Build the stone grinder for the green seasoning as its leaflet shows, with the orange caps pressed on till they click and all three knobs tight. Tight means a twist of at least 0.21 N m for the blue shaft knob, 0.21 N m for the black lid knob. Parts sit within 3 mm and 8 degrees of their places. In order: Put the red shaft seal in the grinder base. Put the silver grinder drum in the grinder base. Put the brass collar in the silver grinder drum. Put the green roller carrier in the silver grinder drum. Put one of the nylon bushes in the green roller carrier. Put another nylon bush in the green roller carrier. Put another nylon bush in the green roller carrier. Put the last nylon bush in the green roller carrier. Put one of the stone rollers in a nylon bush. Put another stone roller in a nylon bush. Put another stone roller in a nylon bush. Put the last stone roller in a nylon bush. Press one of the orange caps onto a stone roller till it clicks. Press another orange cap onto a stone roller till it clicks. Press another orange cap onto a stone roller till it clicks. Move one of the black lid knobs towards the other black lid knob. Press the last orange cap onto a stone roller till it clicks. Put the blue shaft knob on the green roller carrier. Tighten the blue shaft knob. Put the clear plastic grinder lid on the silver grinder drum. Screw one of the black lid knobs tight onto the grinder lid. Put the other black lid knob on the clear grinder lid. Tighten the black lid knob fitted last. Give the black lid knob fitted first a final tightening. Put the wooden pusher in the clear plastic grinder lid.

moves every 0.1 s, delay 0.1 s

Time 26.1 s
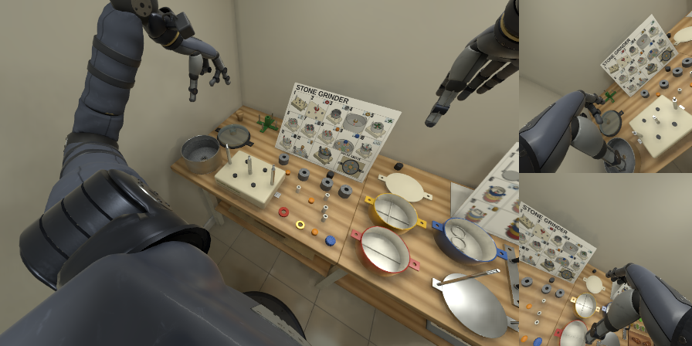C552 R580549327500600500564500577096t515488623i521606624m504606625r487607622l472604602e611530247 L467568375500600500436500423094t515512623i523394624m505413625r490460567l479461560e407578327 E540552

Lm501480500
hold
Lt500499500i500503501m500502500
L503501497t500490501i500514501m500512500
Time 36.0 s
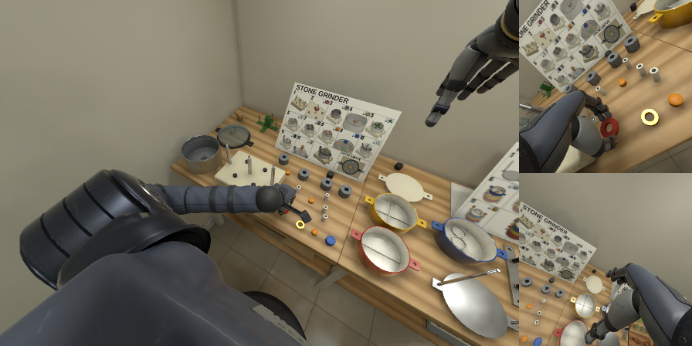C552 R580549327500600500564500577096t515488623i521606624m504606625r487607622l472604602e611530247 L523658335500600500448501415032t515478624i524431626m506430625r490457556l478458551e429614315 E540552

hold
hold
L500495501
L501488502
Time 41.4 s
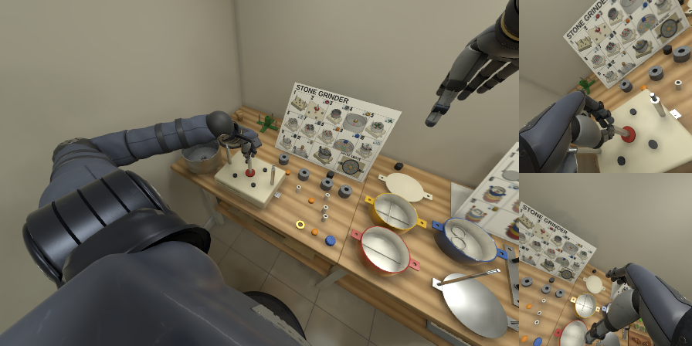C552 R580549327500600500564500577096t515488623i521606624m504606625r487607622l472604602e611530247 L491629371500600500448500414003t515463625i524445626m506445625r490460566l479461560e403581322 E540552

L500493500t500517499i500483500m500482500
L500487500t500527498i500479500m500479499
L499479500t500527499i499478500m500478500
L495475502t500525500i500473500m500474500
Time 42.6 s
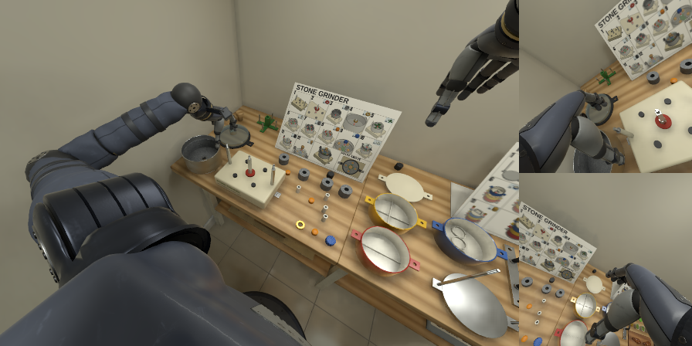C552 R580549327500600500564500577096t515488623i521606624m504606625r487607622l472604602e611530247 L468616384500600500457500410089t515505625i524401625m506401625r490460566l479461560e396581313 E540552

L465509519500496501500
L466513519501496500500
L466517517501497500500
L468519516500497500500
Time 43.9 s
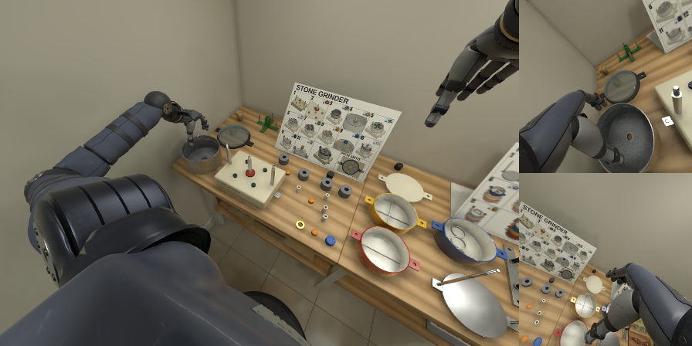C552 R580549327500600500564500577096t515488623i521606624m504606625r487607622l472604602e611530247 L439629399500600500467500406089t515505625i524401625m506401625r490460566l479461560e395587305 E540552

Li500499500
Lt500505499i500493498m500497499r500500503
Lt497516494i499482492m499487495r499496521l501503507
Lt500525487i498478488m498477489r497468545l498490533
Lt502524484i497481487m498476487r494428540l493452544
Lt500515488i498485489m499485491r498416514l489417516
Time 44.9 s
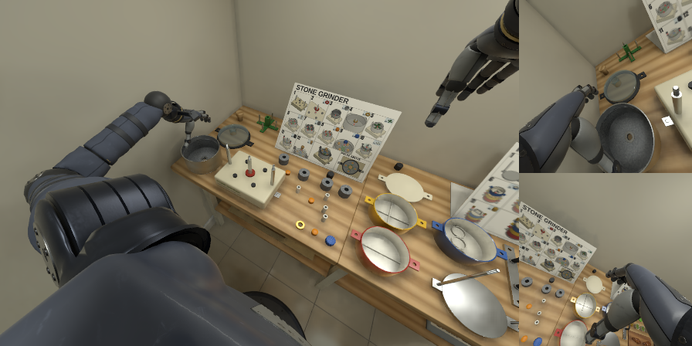C552 R580549327500600500564500577096t515488623i521606624m504606625r487607622l472604602e611530247 L439629399500600500467500406096t515536607i521370607m504370609r487371606l469380589e395587305 E540552

L499502500t500488510i500512510m500512510r500512510l503508509
L499505500i500513510m500513510r500513510l502509509
L499509500t500490506i500514509m500513508r500512508l501510508
L499512500t500494503i500513508m500513507r500513507l500511508
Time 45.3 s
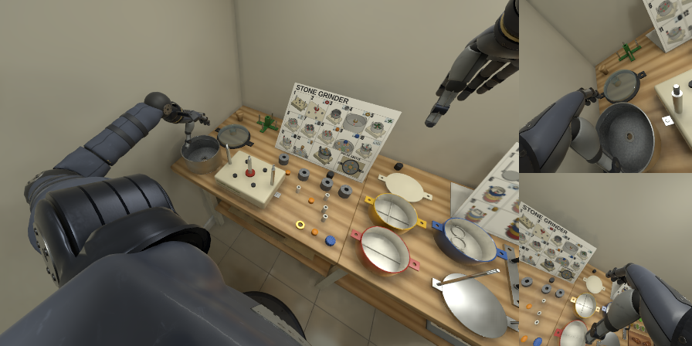C552 R580549327500600500564500577096t515488623i521606624m504606625r487607622l472604602e611530247 L439630399500600500467500406096t515527615i521381616m504381618r488381614l471384593e395588305 E540552

L499515500t500496502i500511506m500511505r500511505l500509507
L499518501t500496502m500504503r500505503
L499518501t500495503m500503501r500502501
L500517500t500492504r500501500
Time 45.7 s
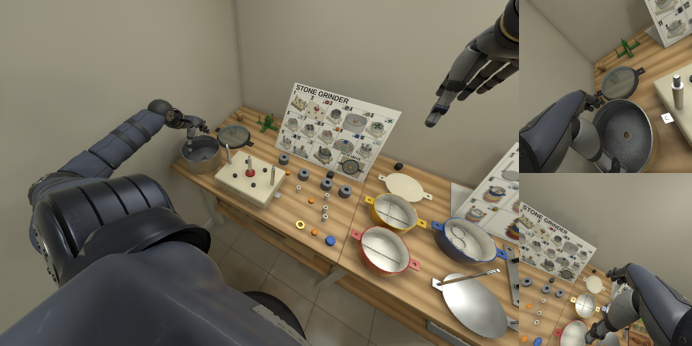C552 R580549327500600500564500577096t515488623i521606624m504606625r487607622l472604602e611530247 L438637399500600500467500406096t515520619i521395624m504394625r488394621l472396602e396590305 E540552

L500517499
L500517499500500500500t500498500i500502501m500502500
L499517500t501500500i501500500m500501500
L499517500t500499500i500501500
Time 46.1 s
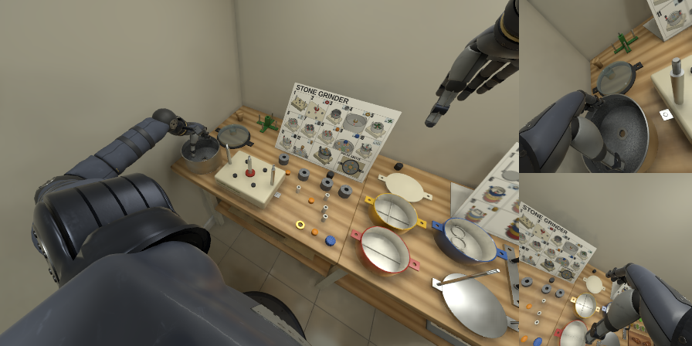C552 R580549327500600500564500577096t515488623i521606624m504606625r487607622l472604602e611530247 L438644399500600500467500406096t515512622i521396625m504396625r488395622l472396603e397592304 E540552

L500518500t500494502i500503501m500501500
L500517500t500502499i500499499m500499500l500499499
L500515500t500502500i500499500m500500501l500501500
L500513499t500499500i500501500m500501500
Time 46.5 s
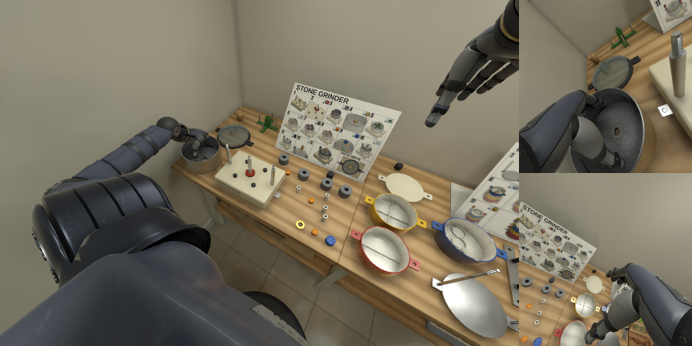C552 R580549327500600500564500577096t515488623i521606624m504606625r487607622l472604602e611530247 L438652399500600500467500406096t515510623i521398625m504396625r488395621l472396603e399595304 E540552

L500509499t500492502i500503501m500503500
L500506499t500490502i500504501m500503500l500499500
L500502500t500502500i500496499m500498500l500499500
Lt500504500
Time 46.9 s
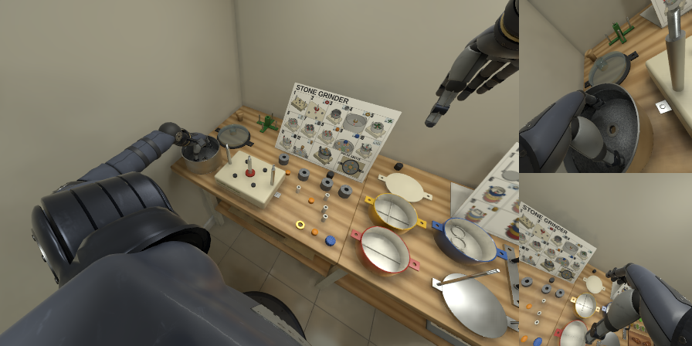C552 R580549327500600500564500577096t515488623i521606624m504606625r487607622l472604602e611530247 L438656399500600500467500406091t515506624i521401626m504398625r488395621l472397603e400597304 E540552

Lt500505499
hold
Lt500504499i500496498m500495499r500496499l500497498
Lt500513494i500487493m500487493r500487494l501493495
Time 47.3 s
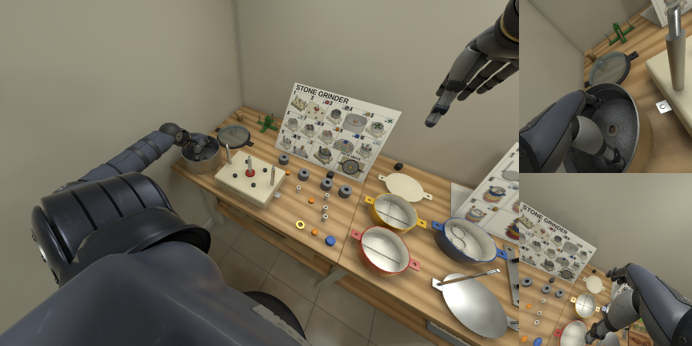C552 R580549327500600500564500577096t515488623i521606624m504606625r487607622l472604602e611530247 L438657399500600500467500406096t515511623i521396625m504396625r488395621l472396603e400597304 E540552

Lt501518490i500478486m500484490r500484490l499484487
Lt500521485i500478485m500484488r500483488l498482484
Lt500523482m500487491
Lt503528477i500490490m500486491r500492494l497488487
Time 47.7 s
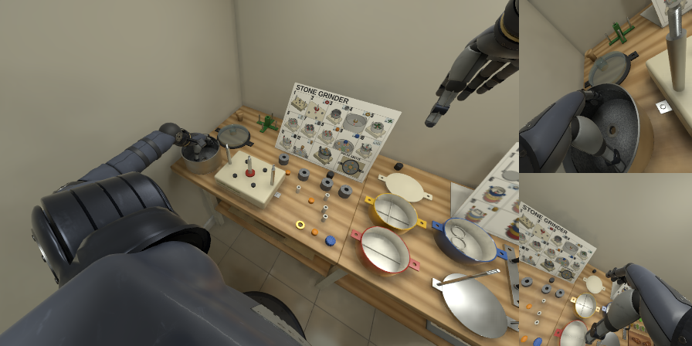C552 R580550327500600500564500577096t515488623i521606624m504606625r487607622l472604602e611530247 L438657399500600500467500406096t514515621i521380616m504385618r488380613l472386595e400597304 E540552

Lt501533474i501489490m500484490r500492494l497489487
Lt503537470i501488490m500482489r500490493l496489487
Lt505540466i501486490m500479487r499489491l496488486
Lt507543462i502485490m500477485r499487490l496488485
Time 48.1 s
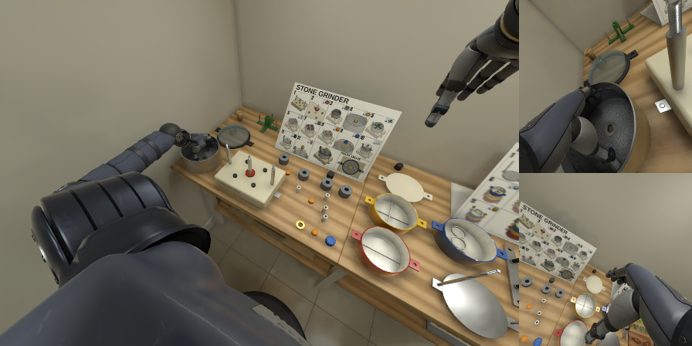C552 R580550327500600500564500577096t515488623i521606624m504606625r487607622l472604602e611530247 L438657398500600499467499406096t509512620i520378610m504381614r488376609l472382591e400597304 E540552

Lt507544461i502484489m500476484r498487490l496488485
Lt509545460i503484488m500475483r498487490l496488484
Lt512546460i503483488m500474482r498487490l496489484
Lt515547459i504483487m501474481r498487490l496489484
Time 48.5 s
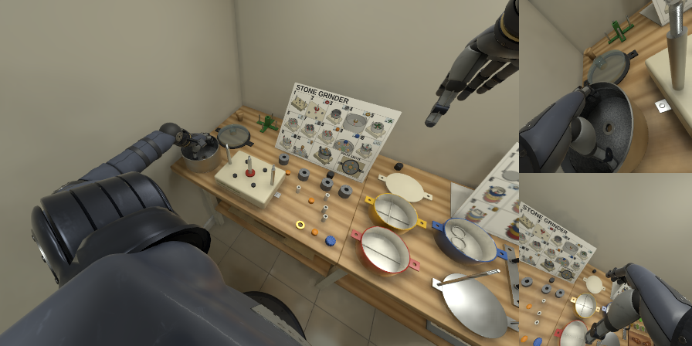C552 R580549327500600500564500577096t515488623i521606624m504606625r487607622l472604602e611530247 L438657399500600499467498406096t504509620i519376609m504378612r489372606l471379588e400596304 E540552

Lt518547459i504483487m501474481r497488491
Lt520548458i505483486m501474480r497488491
Lt522549458m501474480
Lt523550457i506483486m501474479
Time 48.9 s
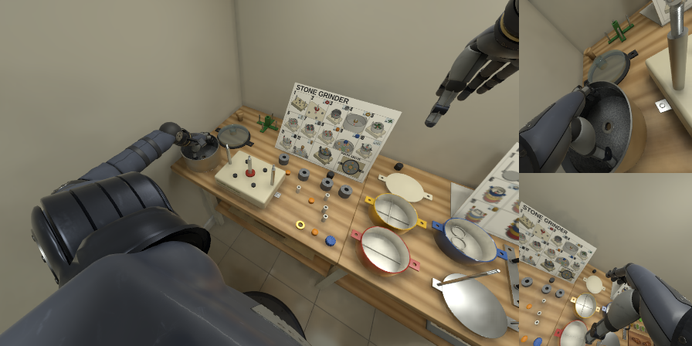C552 R580549327500600500564500577096t515488623i521606624m504606625r487607622l472604602e611530247 L438657399499600498467498406096t504507621i519373608m504374610r489370604l470377585e400596304 E540552

Lt523550457m501474479r496489492
Li507484486m501474478l496491486
Li507484486
hold
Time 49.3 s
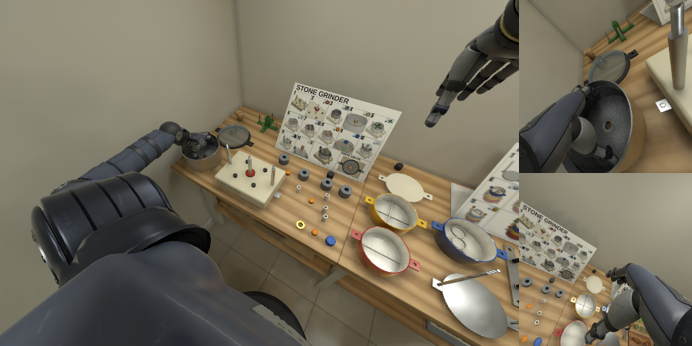C552 R580549327500600500564500577096t515488623i521606624m504606625r487607622l472604602e611530247 L438657399499600498466498406096t507505622i520370607m504371609r489368604l470376584e400596305 E540552

Li508484486r495491493
Lm502475478
Lt521552456
Lr495492493l496492487
L501498500i509484486
L501496499t520552457r494492494l497493488
L501493499i509485486r494493494l496492487
L501491499t518552456i509485486m501475479l496492488
L501488498t517553455l497493490
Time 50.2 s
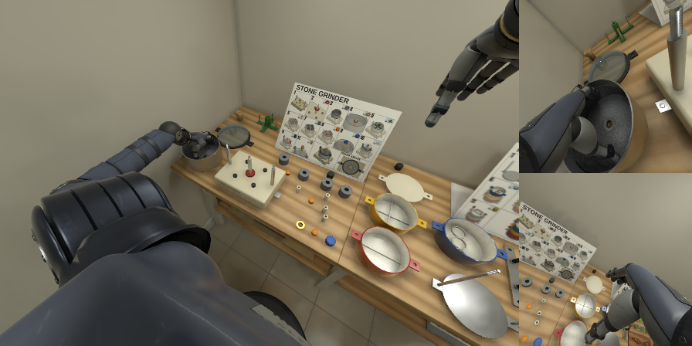C552 R580550327500600500564500577096t515488623i521606624m504606625r487607622l472604602e611530247 L438656398499600498466498406096t512504623i521369607m505370609r489368604l470376583e400596304 E540552

L501487498m499476479r494493494l497493490
L501487498t516553455i505487487m498477479l498496495
L501488499t513553455l502503506
L501490499m496477479r494491493l502504507
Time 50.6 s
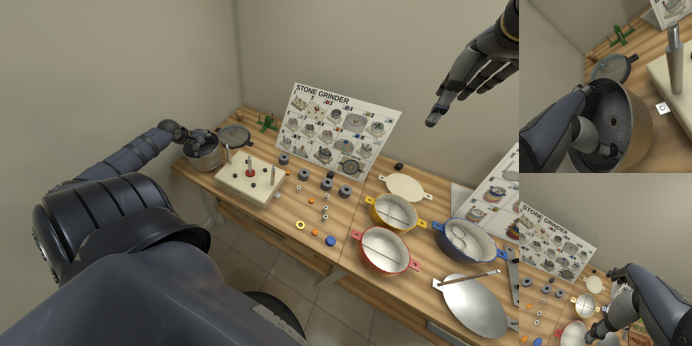C552 R580549327500600500564500577096t515488623i521606624m504606625r487607622l472604602e611530247 L438653398500600499467499406096t518504623i525369607m507370609r488370605l467370575e399595303 E540552

L500492498i502487487l502503505
L500494498i501487488m495476479l501502503
Lt508552455i500487488m494476479r494489492
Li499487488
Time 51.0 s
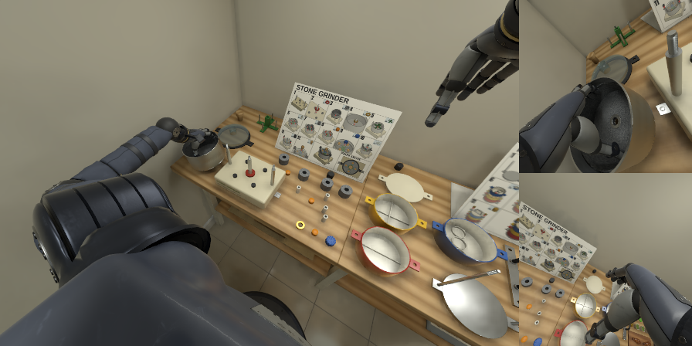C552 R580550327500600500564500577096t515488623i521606624m504606625r487607622l472604602e611530247 L438651398500600499467499406096t522505623i526370606m507371610r488371606l469374582e398594303 E540552

Li499487488m494476479r495488491
Lt508552455i498487488m494476479
hold
Li498487489m494477479r497487490
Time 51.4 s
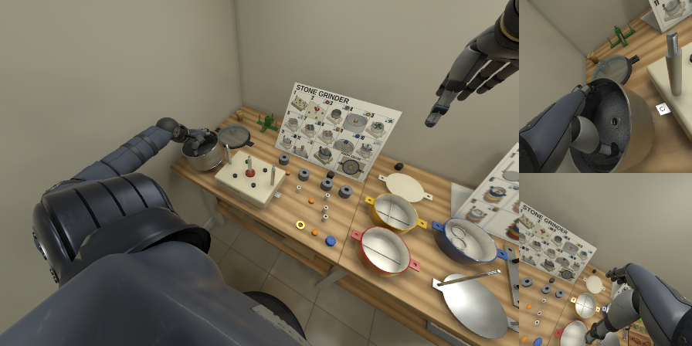C552 R580550327500600500564500577096t515488623i521606624m504606625r487607622l472604602e611530247 L438651398500600499467499406096t520504623i523370606m505371610r485371606l469375583e398595303 E540552

Lt510552455r498487490
Li498487489
Lt511552455r499487489
Lr499487489
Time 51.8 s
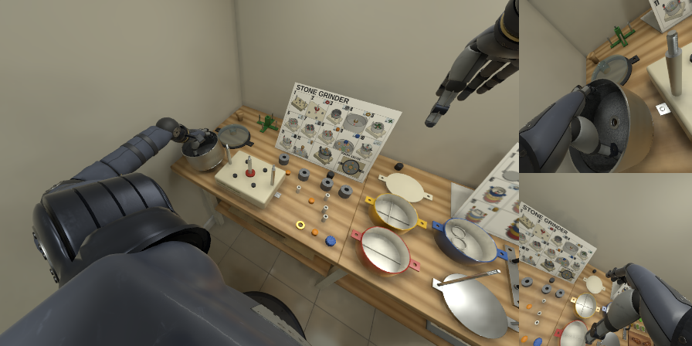C552 R580550327500600500564500577096t515488623i521606624m504606625r487607622l472604602e611530247 L438651398500600499467499406096t518505623i521369607m503371609r485370605l469375583e398595303 E540552

Li500488489m497477479r499487489
Li501488489r499487489
Lm498477479
L501495499
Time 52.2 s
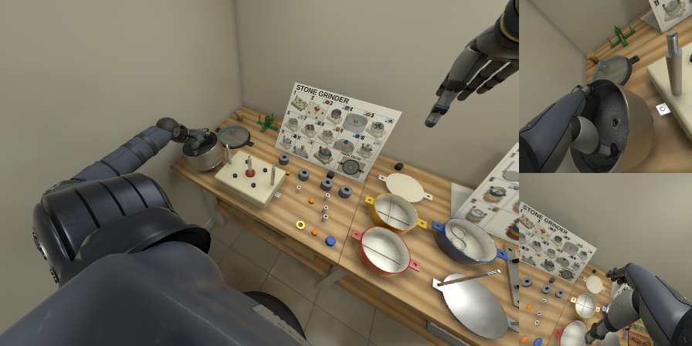C552 R580550327500600500564500577096t515488623i521606624m504606625r487607622l472604602e611530247 L438651398500600499467499406096t518505623i520369607m503370609r487369605l469375583e398595303 E540552

L501494499501500501500
L501492498501500502500i501489489m498477479
L502490498501500503500i502489489
L502488498501500504500t511551456
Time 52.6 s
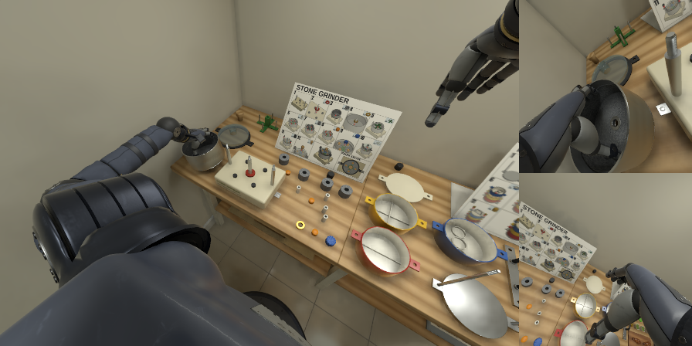C552 R580550327500600500564500577096t515488623i521606624m504606625r487607622l472604602e611530247 L438650397498600499467499406096t517506623i520370606m503371609r488369604l469375583e398594303 E540552

L502487498501500505500i502488490
L502487497501500505500r496488490
L503487497502500505500i502489491
L501493492500500506500i501496497m500496497r498500499
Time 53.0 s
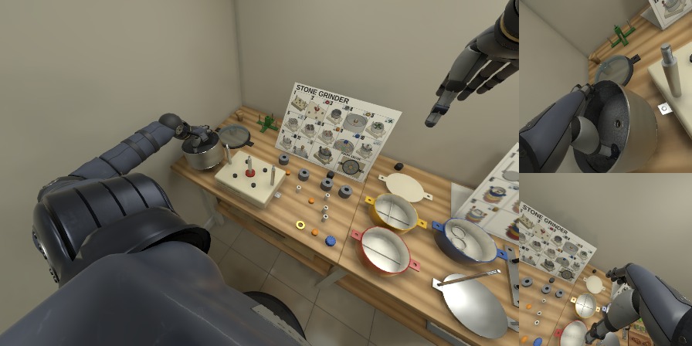C552 R580550327500600500564500577096t515488623i521606624m504606625r487607622l472604602e611530247 L439646398492600502467499406096t521520617i521366603m502357599r487362599l469375583e398592304 E540552

L501494494500500506500t496505496i499508508m502516515r502509507
L501495497499500505500t493500501i499510509m502519517r502510508e497492505
L501495499500500505500t494499501i499508506
L501495499t496499501m501507504r501503503
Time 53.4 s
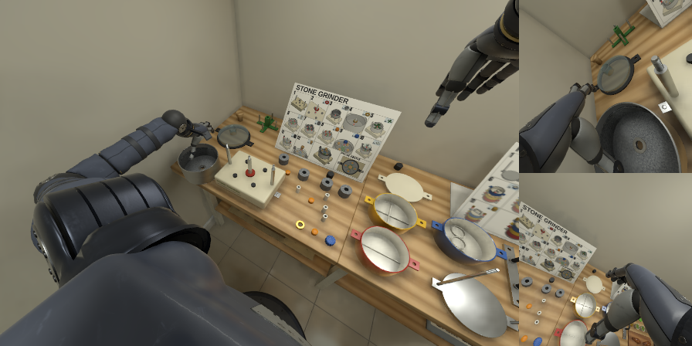C552 R580549327500600500564500577096t515488623i521606624m504606625r487607622l472604602e611530247 L439642397483598502467496406096t518538605i521368606m503365605r487367603l469375583e396589306 E540552

L501496498500500502500
hold
hold
hold
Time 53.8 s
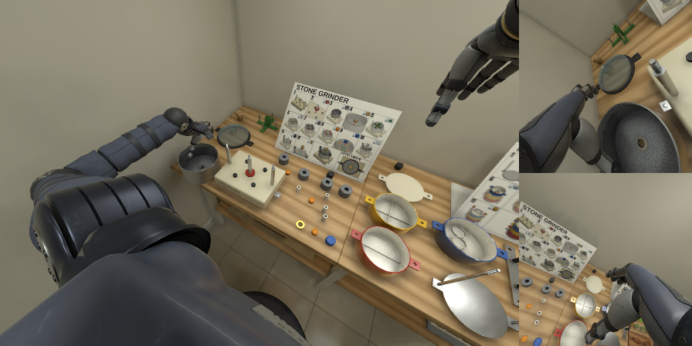C552 R580549327500600500564500577096t515488623i521606624m504606625r487607622l472604602e611530248 L440641396480598502467496406096t515537606i521370607m504370608r488369605l469375583e396589306 E540552

hold
hold
hold
hold
L500498502499500499500t500498502i500502502m500502502r500503502l501502502
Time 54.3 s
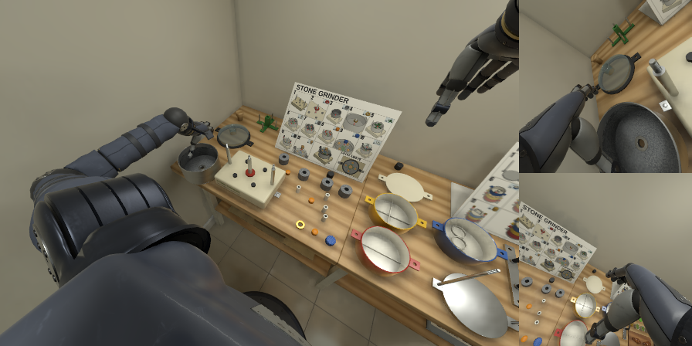C552 R580549327500600500564500577096t515488623i521606624m504606625r487607622l472604602e611530247 L440641396480598502467496406096t515537606i521370607m504370608r488369605l469375583e396589306 E540552

L501497504t500491508i500510509m500510509r500511509l502509510
L503497506498500497500t500488510i500512510m500511510r500513510l502509510
L504496508497500495500t500489508i500513509m500512509r500512509l502508508
L505493511496500494500t500492505i500513509m500512508r500513508l501510509
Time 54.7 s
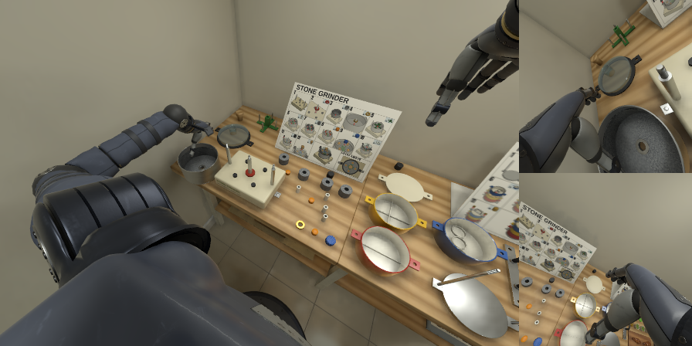C552 R580549327500600500564500577096t515488623i521606624m504606625r487607622l472604602e611530247 L441639399484599499467494406096t515526615i521382617m504381618r488382615l472384593e397587309 E540552

L505492513496500493500i500512507m500512507r500512507l500511509
L505495512495500492500t500497502i500514506m500512505r500512504l500510507
L504498509496500493500t500497502i500516503m500512502r500512502l500510506
L503503507498499496500t500494503i500511500m500511501r500512500l501510505
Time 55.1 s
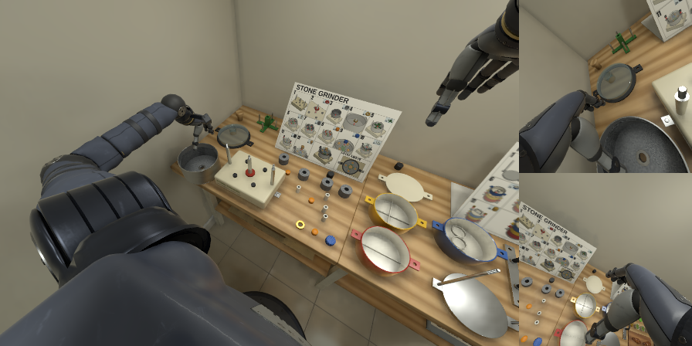C552 R580549327500600500564500577096t515488623i521606624m504606625r487607622l472604602e611530247 L443637403495600492466491406096t515520619i521401626m504397625r488398621l472399604e399585314 E540552

L502508504t500492504i500508499m500513500r500512500l500511505
L501511502500500499500t500488504i500509499m500513500r500512500l500512503
L501514500t500489503i500512500m500512500r500513500l500512501
L500515500500500500500t500491501i500512500m500512500r500512500l500507500
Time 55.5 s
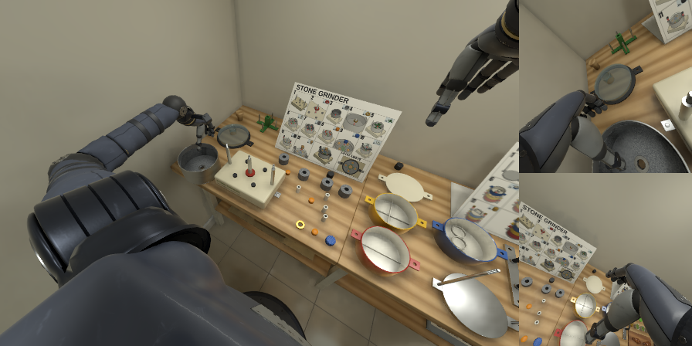C552 R580549327500600500564500577096t515488623i521606624m504606625r487607622l472604602e611530247 L444642405497600491466491406078t515507624i521415625m504413625r488414621l473416609e401587315 E540552

L500515500t500490500i500505500m500510500r500505500l500504500
L500514499t500487500i500504500m500505500r500504500l500502500
L500512499t500487500m500503500
L500508500t500487500
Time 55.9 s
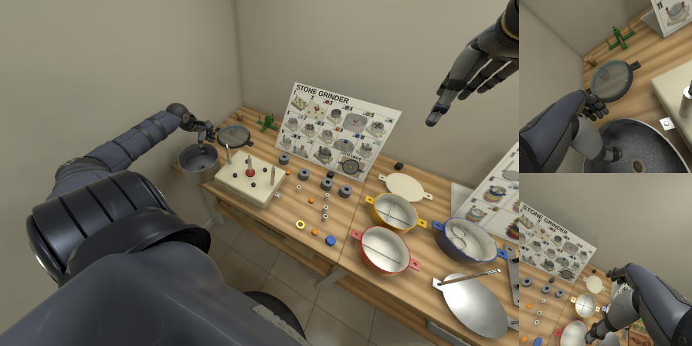C552 R580549327500600500564500577096t515488623i521606624m504606625r487607622l472604602e611530247 L444648404497600491466491406058t515495624i520422625m504422625r488421621l473420609e402589315 E540552

L500505501t500495500i500503500m500502500
Lt501485499i500509499m500505499
Lt500497500i500501500m500501500
Li501496500m500498500
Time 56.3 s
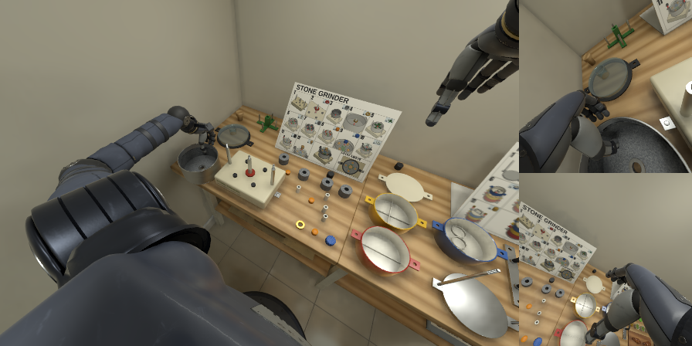C552 R580549327500600500564500577096t515488623i521606624m504606625r487607622l472604602e611530247 L444650405497600491467491406038t516480624i520429625m504426625r488422621l473420609e403590315 E540552

hold
L500500499
L500502499
L500504500
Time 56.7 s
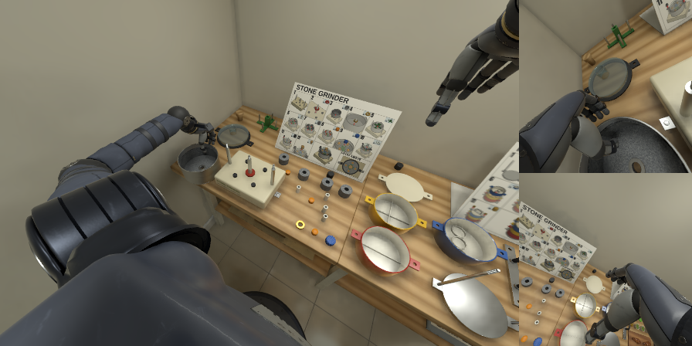C552 R580549327500600500564500577096t515488623i521606624m504606625r487607622l472604602e611530247 L444650405497600492467491406046t515484624i521423625m504423625r488422621l473420609e403590315 E540552

L500505500
L500506500
L500506500
L501505500
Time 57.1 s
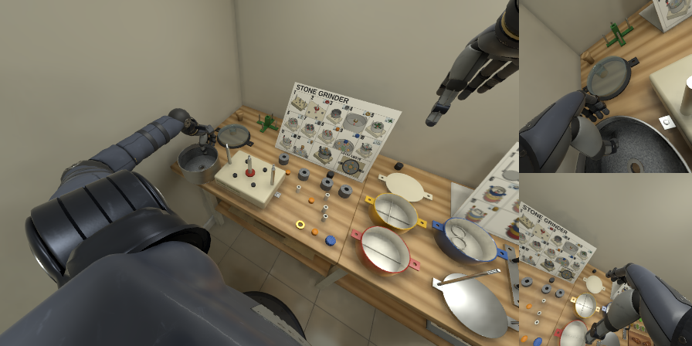C552 R580549327500600500564500577096t515488623i521606624m504606625r487607622l472604602e611530247 L444652405496600491467491406046t515484624i521422625m504422625r488422621l473420609e404591315 E540552

L501504500
L500505499
L500505499
L500505500
